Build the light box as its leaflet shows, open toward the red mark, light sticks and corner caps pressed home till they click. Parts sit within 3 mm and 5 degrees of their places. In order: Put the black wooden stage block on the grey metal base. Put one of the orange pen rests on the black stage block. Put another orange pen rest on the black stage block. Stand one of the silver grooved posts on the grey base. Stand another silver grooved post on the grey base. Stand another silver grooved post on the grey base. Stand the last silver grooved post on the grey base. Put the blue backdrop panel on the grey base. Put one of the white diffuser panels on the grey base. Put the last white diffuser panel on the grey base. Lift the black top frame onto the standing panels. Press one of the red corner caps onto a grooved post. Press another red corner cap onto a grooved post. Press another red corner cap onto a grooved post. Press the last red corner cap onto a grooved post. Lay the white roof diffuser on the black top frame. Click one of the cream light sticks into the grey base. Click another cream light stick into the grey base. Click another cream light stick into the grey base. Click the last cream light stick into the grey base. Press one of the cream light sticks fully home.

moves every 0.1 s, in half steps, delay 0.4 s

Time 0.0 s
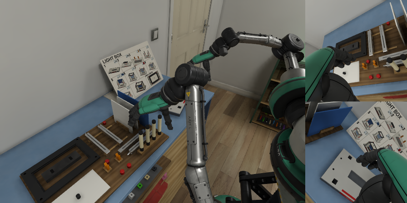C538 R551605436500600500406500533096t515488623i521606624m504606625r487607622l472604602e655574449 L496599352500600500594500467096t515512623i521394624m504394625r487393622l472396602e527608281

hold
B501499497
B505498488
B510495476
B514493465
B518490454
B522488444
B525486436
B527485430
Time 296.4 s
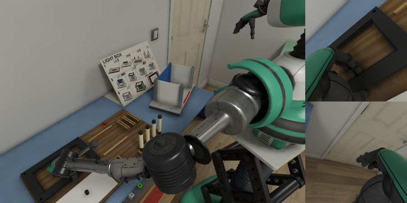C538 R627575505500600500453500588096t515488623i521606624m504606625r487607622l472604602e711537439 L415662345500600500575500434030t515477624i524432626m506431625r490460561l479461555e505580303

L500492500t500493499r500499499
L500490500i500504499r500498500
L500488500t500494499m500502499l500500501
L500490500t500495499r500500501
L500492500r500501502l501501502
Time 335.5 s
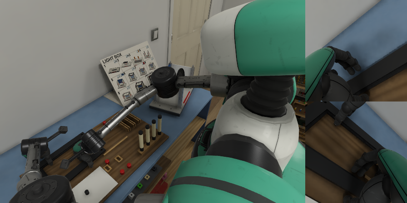C538 R426662359502600502422501563046t515516624i524578625m506577625r490540566l479539560e509586393 L383661363500600504578502438045t515483625i524423625m507423625r490460566l479461560e449585281

R498502499t501509499i500496500m500496499r500500498l500500499 Lt500493499i500503500m500503500r500500499l500499499
Rt500502500i500499500m500499500r500500499l499500500 Lt500498500i500501500m500501500r500499500l500499500
Rt500509499i500495500m500495500r500500498l500500499 Lt500501500m500501500r500500501
Rt499497501i500499501m500500501r500500501l500500501 Lr500500501
hold
Rt500495500i500501500 Ll500501500
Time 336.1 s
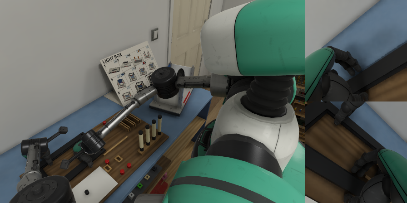C538 R426662359502600502422501563040t516521624i524576625m506575624r490540565l479539559e509587393 L383662362500600504578502438039t515479624i524425625m507425625r490460565l479461559e449585281

Rt500498500m500501500
Rt500504500i500496500m500497500 Lt500497500i500503500m500503500
Rt500505500i500495500m500495500 Lt500495500i500505500m500505500
Rt500505500i500495500m500495500 Lt500495500i500505500m500505500
Rt500505500i500494500m500495500 Lt500496500i500505500m500505500
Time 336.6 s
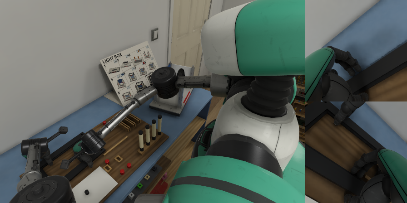C538 R426662359502600502422501563041t515519624i524574626m506575625r490540566l478539560e509587393 L383662362500600504578502438042t515481624i524425625m507425625r490460566l478461560e449585281

Rt500499500i500494500m500501500 Lt500496500i500505500m500505500
Rt500501500i500498500m500499500 Lt500498500i500501500m500501500
Rt501509498i499496498m500496498r500500499l501500499 L502500501t501490498i499504499m499503499r500500498l501499498
Rt502517496i499493498m500492498r500500497l501500497 Lt501483495i499507498m499506497r500500497
Rt502520495i499490498m499491497 Lt502482495i499508498m500508497r500500497l501500497
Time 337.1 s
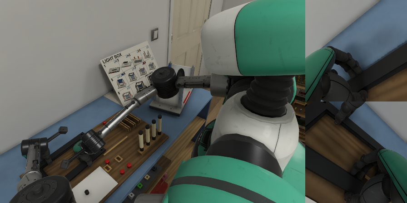C538 R426662359502600502422500563033t515523625i524570626m506570626r490540566l478539560e509586393 L383662362500600504578502438031t515477625i524430626m507430625r490460566l478461560e449585281

Rr500500497l501500497 Lt502484496i499510498m500509497r500500497l500500497
Ri499490498m499491497r500500497l501500497 Lt501486496r500500497
Rr500500497 Lt501485496m499509498r500500497l500499498
Rm500491497r500500497l500500498 Lr500500497l501499498
Lt501489497i500507498m500506498l500500499
Rr500501497l500500498 Lt500496499i500502500m500502499r500500501
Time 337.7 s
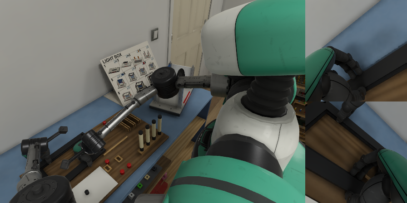C538 R426662359502600502422501563030t515524624i524569626m506569625r490540563l479539557e509587393 L383661362500600504578502438023t515471623i523432625m506432625r490460563l479461556e449585281

Lt500501500i500499500m500499500l500501501
Li500498500m500499500
Rr499501499l500501499 Lt500503500i500498500m500498500l500500501
Lt500504500i500498500m500498500
Lt500508501i500495500m500494500r500500501l500500501
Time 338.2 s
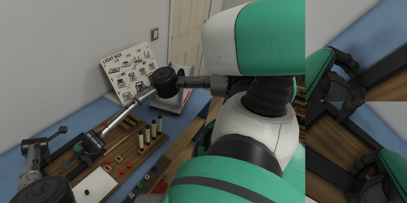C538 R426662359502600502422500563030t515524624i524569626m506569625r491540558l479539553e509587393 L383661363500600504578502438024t515471624i524432626m506432625r490460560l479460554e449585281

Rr500501499l500501499 Lt500514501i500493500m500493500r500500502l500500502
Lt500515501l501501502
Lt500509500r500500502l501501502
Lt500501500r500500502l500500502
Lt500498500r500500502
Lr500500502l500500501
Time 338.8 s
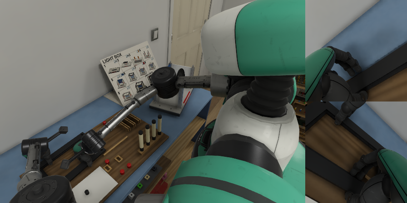C538 R426662359502600502422500563030t515524624i524569626m506569625r490542557l478541551e509587393 L383662362500600503578502438042t515481624i524424626m506424625r490460562l478461556e449585281

Ll500500501
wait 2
R500500500
R500498500502500499500
R501496498
R499494498503500497500
R499490498505500497500
R498488499505500497500
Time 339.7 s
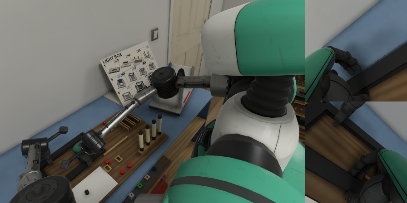C538 R426662359502600502422501563030t515524624i524569626m506569625r490542556l478541551e509587393 L383662362500600504578502438046t515484624i524423626m506423625r490460566l478461559e449585281

R498490499505500495500
R498490499505500495500
R501488498505500497500e500504494
R501490498503500497500
R501496498t501519495i499490497m500494499r500501499l500501500e501512496
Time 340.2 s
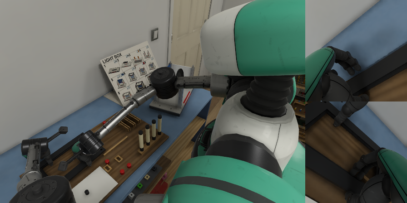C538 R426661359505600505422500563030t515524624i524569626m506569625r490542556l478541551e508586391 L383662362500600504578502438046t515484624i524423626m506423625r490460566l478461559e449585281

R501496498502500499500
hold
hold
hold
R499502502t502518495i499492498m500490496e505512504
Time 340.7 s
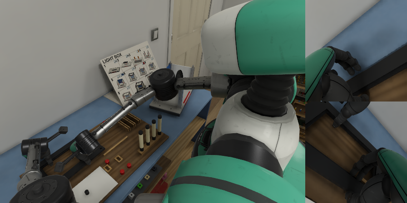C538 R425658359508599509422501563028t515525624i524569626m506567625r490542556l478541551e507587389 L383662363500600504578502438046t515484624i524423626m506423625r490460566l478461559e449585281

R499504502498500501500 L500498500
R501506502496500501500e508518509 L500494500
R502506501495500503500 L502488501
R504510501493500504500 L502486501
R502510501493500504500 L502486501
